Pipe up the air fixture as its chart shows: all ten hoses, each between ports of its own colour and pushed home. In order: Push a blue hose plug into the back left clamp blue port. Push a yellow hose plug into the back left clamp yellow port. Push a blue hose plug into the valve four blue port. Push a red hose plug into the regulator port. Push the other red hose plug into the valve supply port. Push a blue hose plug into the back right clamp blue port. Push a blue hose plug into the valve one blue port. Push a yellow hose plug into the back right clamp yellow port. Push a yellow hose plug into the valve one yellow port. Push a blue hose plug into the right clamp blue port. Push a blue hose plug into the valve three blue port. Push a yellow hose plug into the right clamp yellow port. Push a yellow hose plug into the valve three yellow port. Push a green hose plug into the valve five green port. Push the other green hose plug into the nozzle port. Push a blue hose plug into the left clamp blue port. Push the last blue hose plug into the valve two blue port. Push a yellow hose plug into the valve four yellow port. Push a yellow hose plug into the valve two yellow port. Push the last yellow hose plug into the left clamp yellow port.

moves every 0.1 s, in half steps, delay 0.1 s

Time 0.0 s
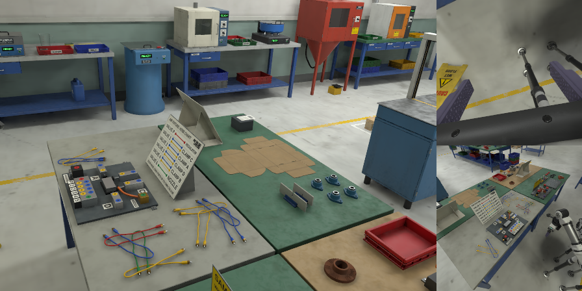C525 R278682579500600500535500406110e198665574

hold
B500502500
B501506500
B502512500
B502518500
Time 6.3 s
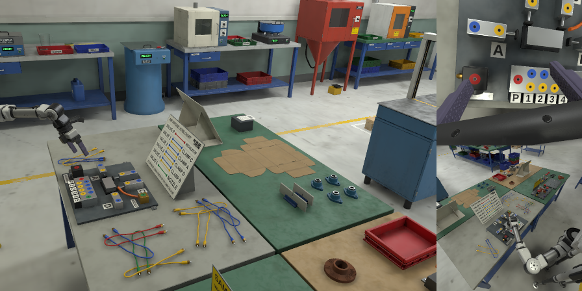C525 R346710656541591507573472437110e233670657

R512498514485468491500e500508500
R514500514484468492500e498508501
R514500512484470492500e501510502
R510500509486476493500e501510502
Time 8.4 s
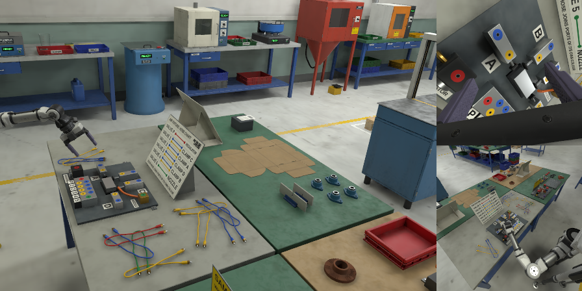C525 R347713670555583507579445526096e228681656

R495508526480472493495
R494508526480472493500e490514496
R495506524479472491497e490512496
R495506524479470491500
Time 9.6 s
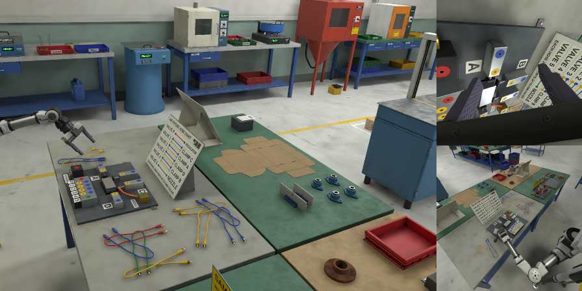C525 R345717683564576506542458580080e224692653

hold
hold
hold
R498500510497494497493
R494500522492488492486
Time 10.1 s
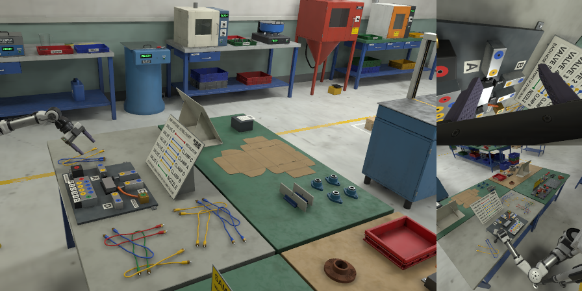C525 R345716684565576507540459582080e223692653

R490502534489480489500
R491506541486476486480
R491514545483474485500
R489520548482472484490e489528489
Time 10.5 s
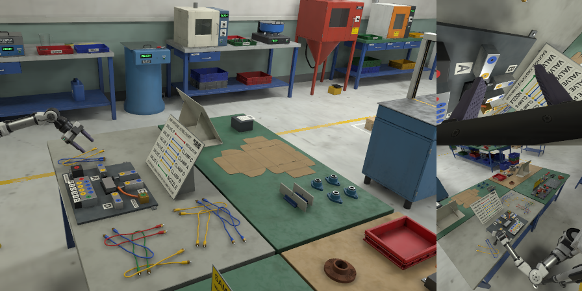C525 R343718692570571510524464590060e221697651

R490524550482472484500
R491526551481474486493
R494534554479476487500
R497542555479476487493
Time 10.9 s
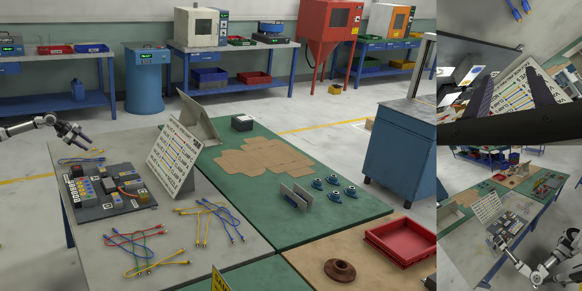C525 R341722701574566514505473596046e221703649

R497550555478474488500
R498556553478476490494e519524494
R507564553477478492500
R514570550480482493493
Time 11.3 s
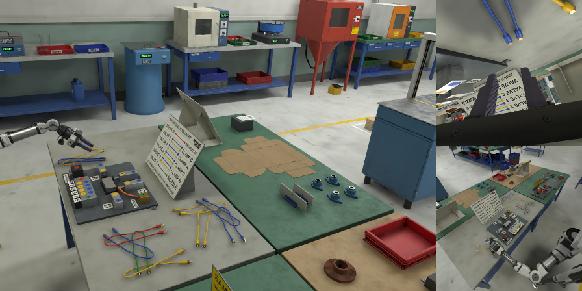C525 R341733712577562517487489599033e225709648

R520562537483486496500
R517544525491490499500
R509522511
R502510504500498500500
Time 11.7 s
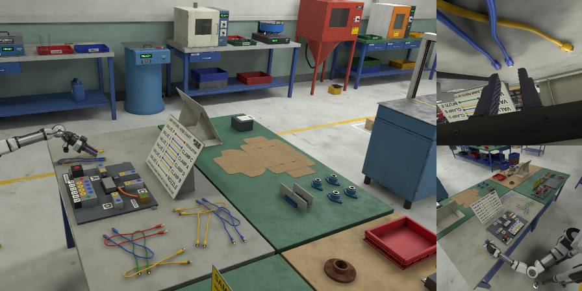C525 R344744719577562517478500598026e233712648

hold
hold
hold
R505502502500500500495
R512506502500500500492
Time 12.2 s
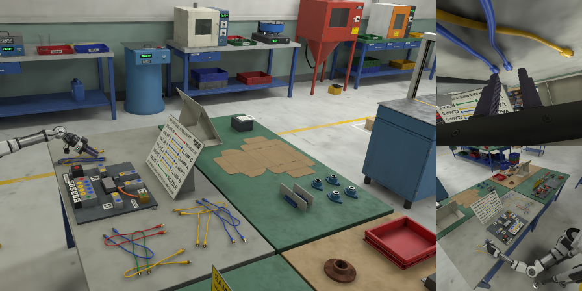C525 R344744719577562517478500598026e233712648

R517512504
R519516503
R521516504
R521516504
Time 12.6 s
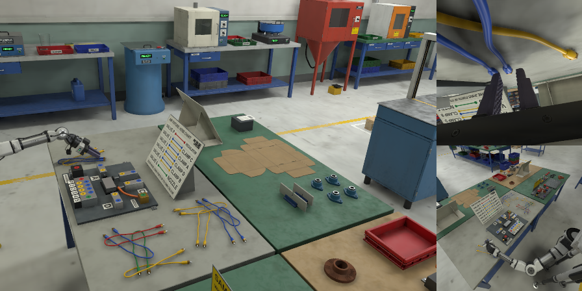C525 R348747720577562517478500598018e237712648

R517514504
R512512502e512496502
Re503494503
R503504501
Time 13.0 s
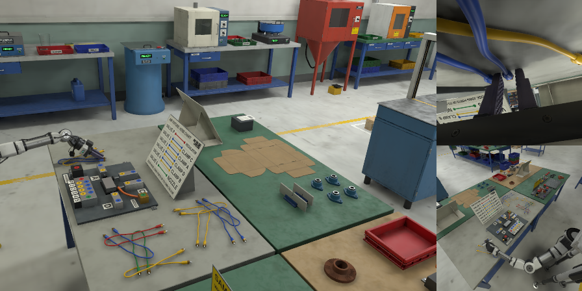C525 R350749720577562517478500598018e240712648

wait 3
R502502499
R502500499500500500482
hold
hold
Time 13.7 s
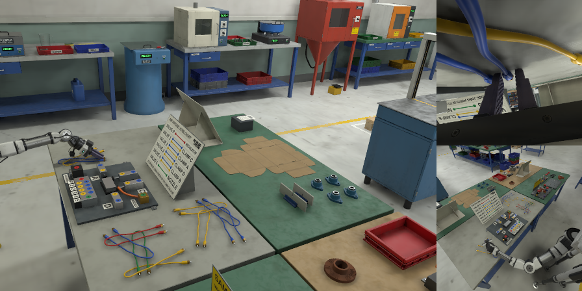C525 R350749720577562517478500598018e240712648

hold
hold
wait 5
R500476500
R500450500
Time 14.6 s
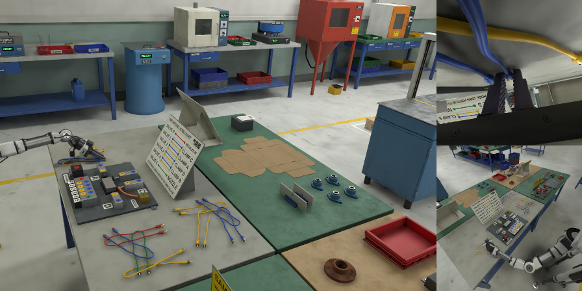C525 R351748720577562517478500598013e240711648

R502418499503502501500
R507406495505506502500e491454519
R512416488515512505500e493452520
R516438480523520508500
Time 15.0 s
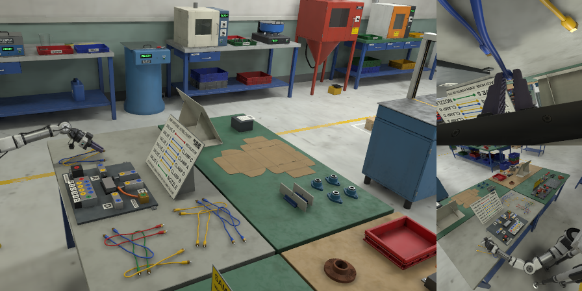C525 R351733720577562517481497598013e238703652

R519458477528524510500
R519466479528524510500
R519476479526524511500
R518480480526524511500
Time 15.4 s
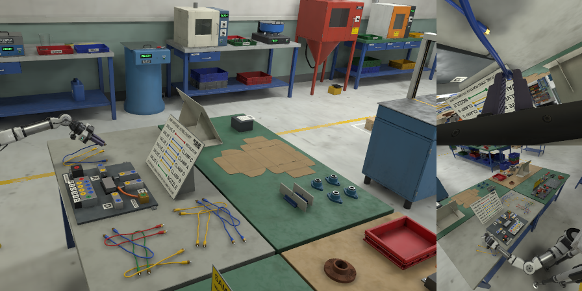C525 R355724715575564517497477597013e239698653

R519484477528526510500
R519486477528526510500
R519486479528526510500
R518488480525524509500e509478505
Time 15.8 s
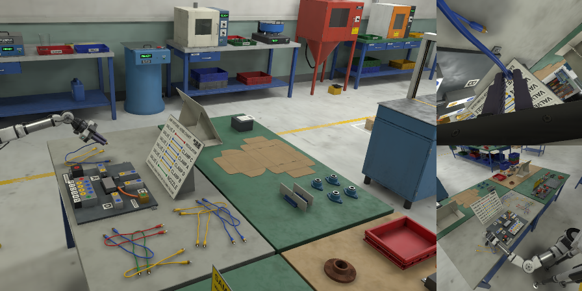C525 R359721711573567516519458589013e241695654

R517490478525524509500
R517492478525526509500
R519494477525526509500
R521496478525526509500
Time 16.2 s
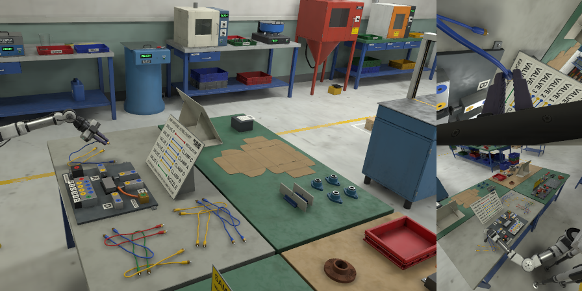C525 R363719706571569516537445575013e243692655

R521496476527526508500
R520496474527526508500
R520496474525526509500
R520496474525526509500e512480504
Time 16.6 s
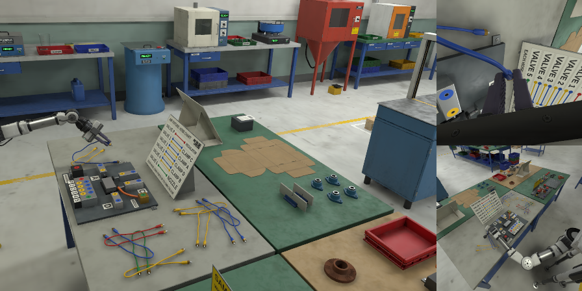C525 R367718702570570516551436558013e245690655

R519496473525526509500
R519496473525526509500
R519496473525526509500
R517498473527526508500
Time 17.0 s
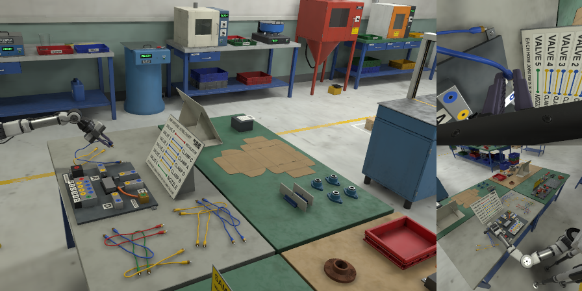C525 R371717696568572516565431532013e247687656

R519498473527526508500
R521496472525526509500
R523496473526526511500
R523498473526526511500e520478500
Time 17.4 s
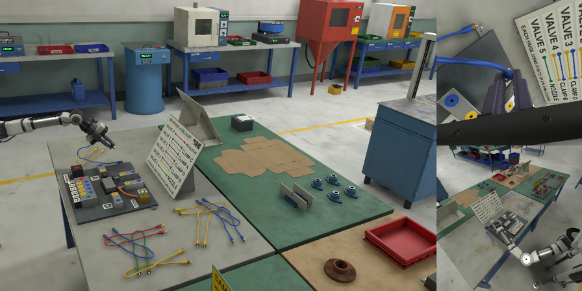C525 R375717691566573517573432506013e250685656

R523500471525528509500e520480500
R523498471525528509500e517482499
R521500472525526509500e519484499
R521498472525526509500
